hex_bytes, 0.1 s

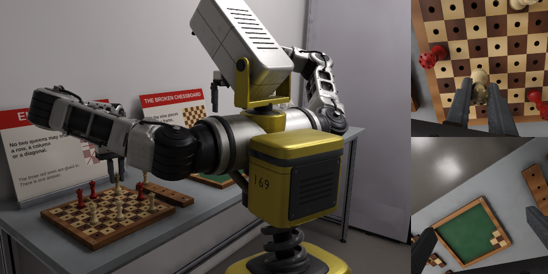R 83 174 1146, 0 100 0, -86 0 -51, 110. L -282 384 1034, 1 100 0, -85 1 -52, 19. Base. Camera 488, 0 23 97, 100 0 0

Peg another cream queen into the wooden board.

8008008008008008000007F880181A800800800FF6800800800
